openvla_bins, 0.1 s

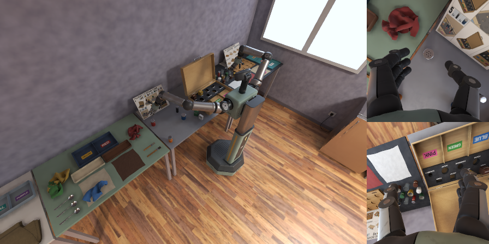R 660 -673 2145, -8 65 76, -85 35 -39, 126, tips 0 -75 145, 23 74 147, 0 74 147, -23 74 147. L -342 -120 1891, -44 47 76, 29 -73 62, 74, tips 0 47 145, 23 -45 146, 0 -45 146, -23 -45 146. Base. Camera 1618, -1 -65 -76

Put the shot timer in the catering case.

137 132 133 126 127 135 255 128 128 128 128 128 128 128 128 128 128 128 128 128 128 128 128 128 128 151 128 128 128 128 128 128 128 128 128 128 128 128 128 128 128
